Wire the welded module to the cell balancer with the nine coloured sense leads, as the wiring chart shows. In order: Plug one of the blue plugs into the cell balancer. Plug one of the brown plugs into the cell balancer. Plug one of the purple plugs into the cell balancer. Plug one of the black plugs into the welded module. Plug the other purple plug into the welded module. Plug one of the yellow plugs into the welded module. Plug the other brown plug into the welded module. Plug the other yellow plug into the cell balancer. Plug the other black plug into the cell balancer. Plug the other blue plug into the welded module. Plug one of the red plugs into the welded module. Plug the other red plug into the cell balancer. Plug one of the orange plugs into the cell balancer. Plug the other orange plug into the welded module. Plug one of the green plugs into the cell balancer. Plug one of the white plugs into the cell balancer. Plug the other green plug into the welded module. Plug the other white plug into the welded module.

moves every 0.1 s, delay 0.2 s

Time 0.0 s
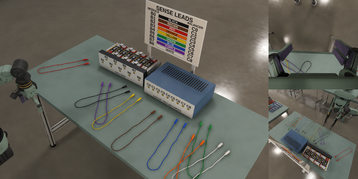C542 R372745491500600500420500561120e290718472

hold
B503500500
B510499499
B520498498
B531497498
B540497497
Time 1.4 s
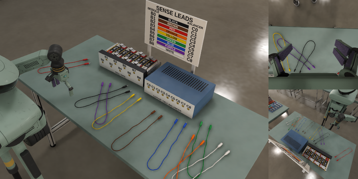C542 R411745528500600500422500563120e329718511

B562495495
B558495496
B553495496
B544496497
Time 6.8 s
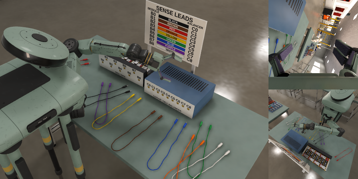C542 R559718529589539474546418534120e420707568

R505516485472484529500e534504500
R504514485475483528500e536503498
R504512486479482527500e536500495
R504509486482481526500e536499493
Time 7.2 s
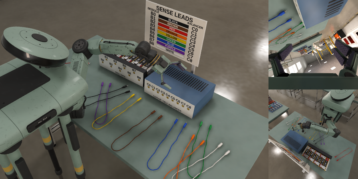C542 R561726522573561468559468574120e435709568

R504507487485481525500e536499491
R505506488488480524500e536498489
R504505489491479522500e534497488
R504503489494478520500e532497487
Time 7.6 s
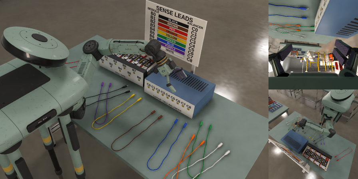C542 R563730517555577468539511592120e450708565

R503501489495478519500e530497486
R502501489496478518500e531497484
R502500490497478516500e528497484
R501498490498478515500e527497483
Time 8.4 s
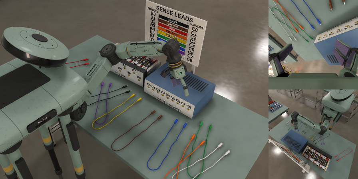C542 R565730508526595483465526590120e474706552

R498497491502482510500e517498484
R497496492502483509500e516498485
R497496492502485507500e514498486
R497496493503486506500e512499487
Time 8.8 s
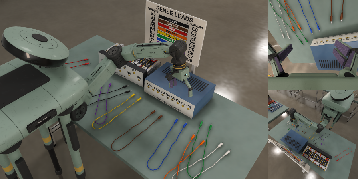C542 R564729504514598490438517577120e482705545

R496497494503488506500e511499488
R497496495502489505500e510497489
R497497495502490505500e508498490
R498497496503491504500e507499491
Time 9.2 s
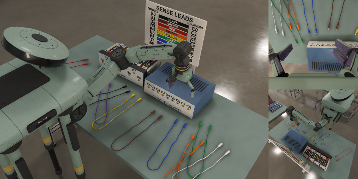C542 R562727501506600496423508563120e486705541

R498498496502493503500e506500493
R498498497501495502500e504500495
R498499498501497501500
R499499499501498501500
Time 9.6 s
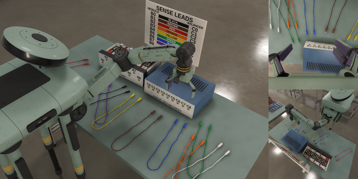C542 R562726500501600499415502553120e489704537

hold
hold
R500508500500500500460e497499503
R500515500500500500460e494498506
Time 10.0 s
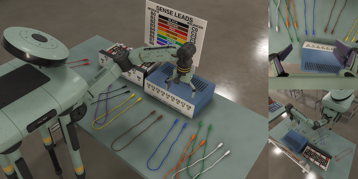C542 R561725499500600500414500551120e489704537

R500519500500500500460e495502507
R500519500500500500460e498507507
R500523500500500500460e499511508
R500526500500500500460e499513509
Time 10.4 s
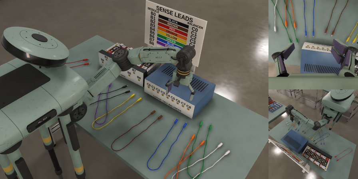C542 R561731499500600500414500551102e488705539

R500527500500500500460e500514508
R500528500500500500460e499514508
R500527500500500500460e499513507
R500525500500500500461e500513506
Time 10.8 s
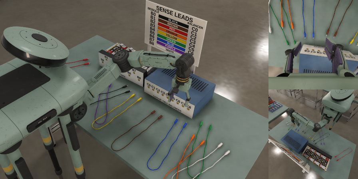C542 R561743499500600500414500551066e487711543

R500524500e499512506
R500524500
R500519500
R500514500
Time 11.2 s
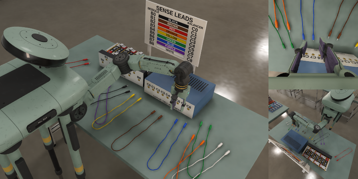C542 R561754499500600501414500551030e487716545

R500511501
R500510501
R500506500
R500502500
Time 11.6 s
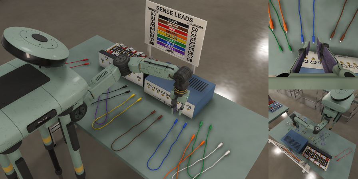C542 R561760499500600500414500551022e487719547

hold
hold
R501513500
R501527500500499500500e498512505
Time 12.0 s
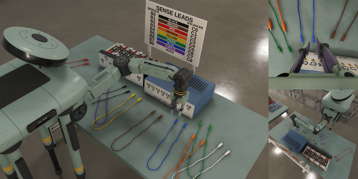C542 R561761499500600500414500551022e487719547

R500537501e498515506
R500539501
R500531500499500500500
R500521500
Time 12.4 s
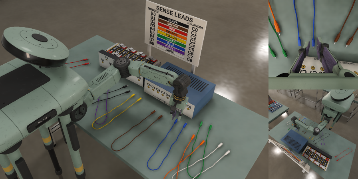C542 R561775500500600501413500550022e487726548

R500511500
R500503500
hold
R500502500500500500490
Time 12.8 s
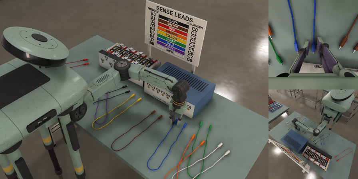C542 R561780500500600500413500550022e487729549

R500502500500500500490
R500502500500500500490
R500502500500500500482
hold
hold
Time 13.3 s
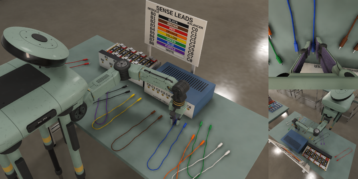C542 R561780500500600500413500550012e487729549

hold
hold
hold
hold
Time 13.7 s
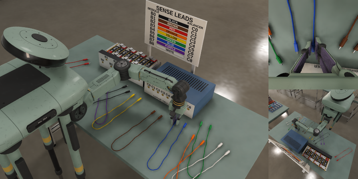C542 R561780500500600500413500550010e487729549

R500489501
R499475504500501500500
R496465513500505500500e493482503
R494464522500509500500e488481507
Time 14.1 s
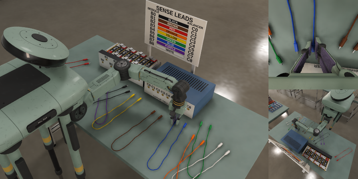C542 R561777500500600500414500550010e486727549

R493473529499510501500e484488511
R493485532499509501500
R495501523500505501500
R498510511501502500500
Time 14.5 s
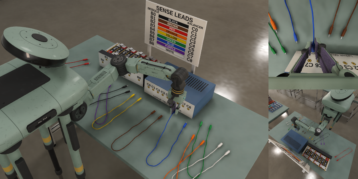C542 R559764510500600499420501560010e480722553

R499509503
hold
hold
R500501500
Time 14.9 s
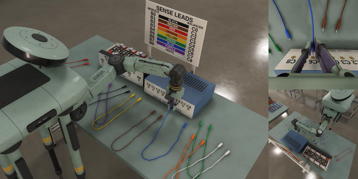C542 R557767514500600500422500563010e479724555

hold
hold
hold
R504500503
R507499507
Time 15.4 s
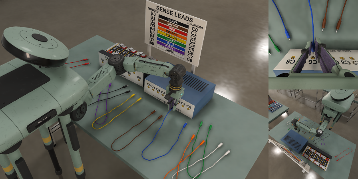C542 R557767515500600500422500563010e479724555

R508500509
R507500508
R504500505
hold
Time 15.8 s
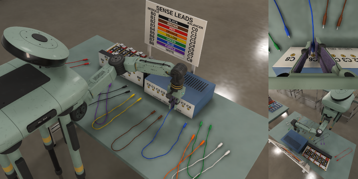C542 R560767517499600500422500563010e480724554

hold
R503500504
R506500507
R507500508
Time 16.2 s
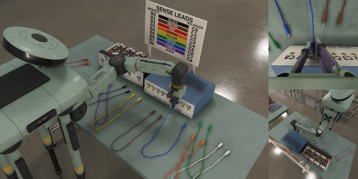C542 R560767518499600500422500563010e480724554

R507500508
R506500507
hold
R503501504
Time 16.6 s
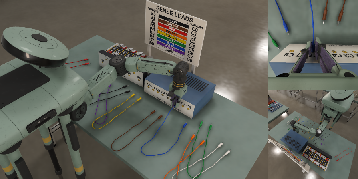C542 R562767520498600499422499563010e481724553

R502501502
hold
hold
R502500502500500499514
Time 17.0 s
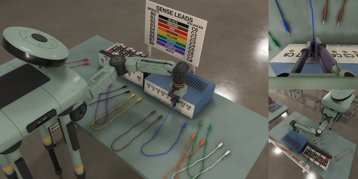C542 R562767520499600499422500563010e481724553

R502500502500500499512
hold
hold
hold
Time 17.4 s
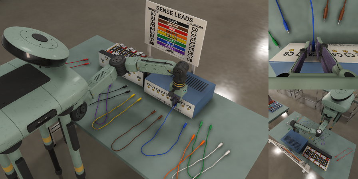C542 R562767520500600499422500563022e480725554

hold
R497493499e498492500
R491480496500501500500e495482500
R479476490500502500500e486474504
R464485482501504500500e477479511
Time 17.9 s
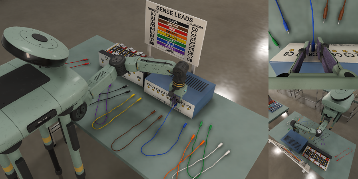C542 R562765520500600499422500563022e479721554

R456500478501505500500e473492516
R456512479500505500500e476503516
R465518483499504500500e482508513
R480520490
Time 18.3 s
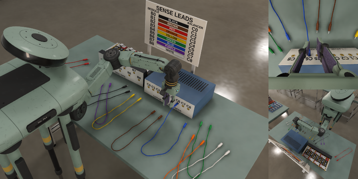C542 R546761512501600501426500568022e469716559

R491516495499501501500
R496509498
hold
R500500500
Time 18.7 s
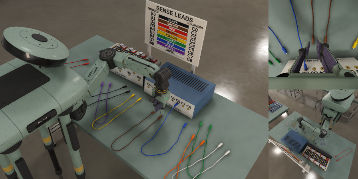C542 R539768508501600500428501570022e466719561

hold
R500508500
R500522498
R500530498
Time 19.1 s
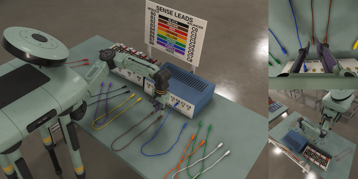C542 R539768508501600500428501570022e466720562

R500529498500499501500
R500519499e502505500
R500508499
hold
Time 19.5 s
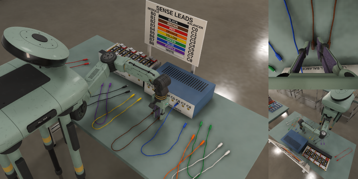C542 R539780507500600500428500569022e467725562

hold
R499502500500500500490
R500502500500500500490
R500502500500500500490
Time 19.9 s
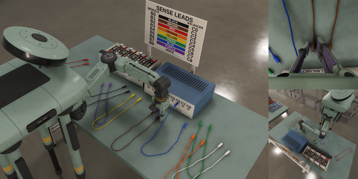C542 R539780507500600500428500569021e467725562

R500501500500500500484
hold
hold
hold
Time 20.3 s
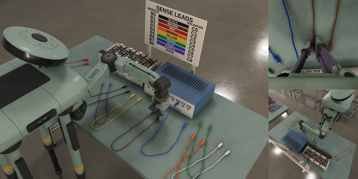C542 R539780507500600500428500569011e467725562

hold
hold
hold
hold
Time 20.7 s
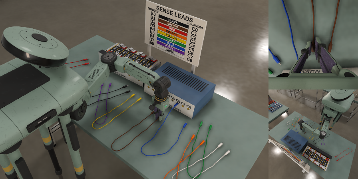C542 R539780507500600500428500569010e467725562

hold
R496495496
R493487493
R494477496
R497471503
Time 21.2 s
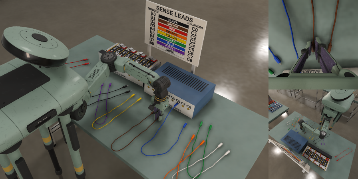C542 R537778506500600500428500569010e467724562

R495468516
R491471529500498500500
R487478540500497500500e470491511
R486487544500497501500e468495512
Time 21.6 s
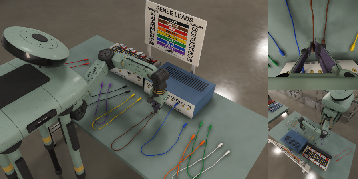C542 R534765512501600500427500568010e461719564

R485493546500497501500e468501512
R485498547500497500500e469502510
R486504546501497500500e466493507
R488509540e471490504
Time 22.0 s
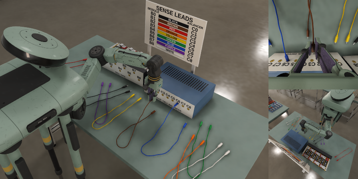C542 R528761529500600499425500566010e451718568

R492512526501499500500
R496514515
R499510506
hold
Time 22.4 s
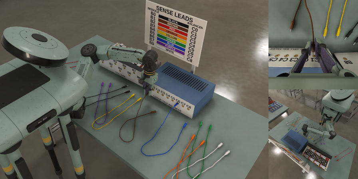C542 R524765543500600500423500564010e439717570

hold
hold
R502499503
R504499506
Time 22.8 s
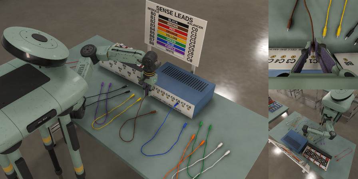C542 R524767544500600501423500564010e438718570

R506500509
R507500510
R508500509
R508500510
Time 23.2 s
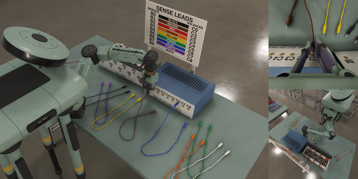C542 R526767547500600500423500564010e439719570

R506500507
hold
R501500502
R499500500
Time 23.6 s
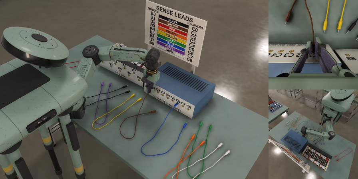C542 R527767549499600500423500564010e441719570

hold
hold
R499499500500500500514
R499499500500500500512
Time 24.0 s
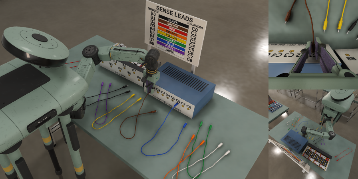C542 R527767549500600500423500564010e440719570

hold
R500500500
R500498500
R494488503500499500500
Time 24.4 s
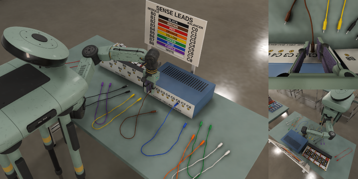C542 R527767549500600500423500564022e440719570

R486478506500498500500e486487499
R472479513500494500500e471488501
R460486519500490500500e459493502
R454494522499488500500e452499502
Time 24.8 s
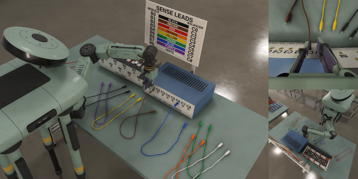C542 R521760552500600501420500561022e434715570

R453499522499487501500e451503500
R452503522500486501500e451504497
R453504522500487501500e451504494
R454504521500487501500e453505492
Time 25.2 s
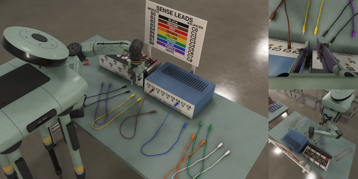C542 R500759561500600500410500544022e412716570

R454504520499487501500e452496486
R453505521499487500500e451489480
R453506521500487500500e454494479
R455509520500489501500e460504482
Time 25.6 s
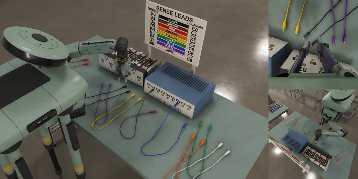C542 R480760569501600500403501526022e391715563

R462513517500491501500e467510485
R473515513
R484514507500498500500
R494508503
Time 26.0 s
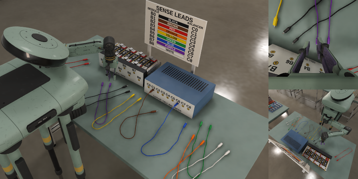C542 R465765576500600500401500513022e379717557

R498503501
hold
hold
R500509500
R500518500500501501500
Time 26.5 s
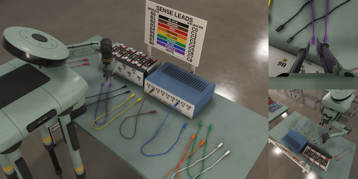C542 R462768577500600500401500512022e375720556

R500524500500502501500
R500525499500503500500e498511501
R500521499e498508500
R500514500
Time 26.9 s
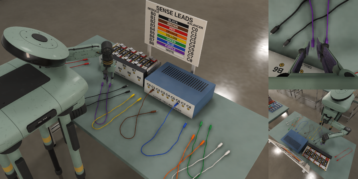C542 R462776577499600500401499515022e375725556

R500507500
hold
R500503500500500500490
R500503500500500500490
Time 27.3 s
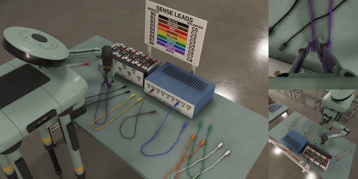C542 R462780577500600500401500516022e374726556

R500503500500500500490
R500503500500500500480
hold
hold
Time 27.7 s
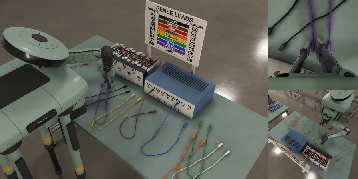C542 R462780577500600500401500516013e374726556

hold
hold
hold
hold
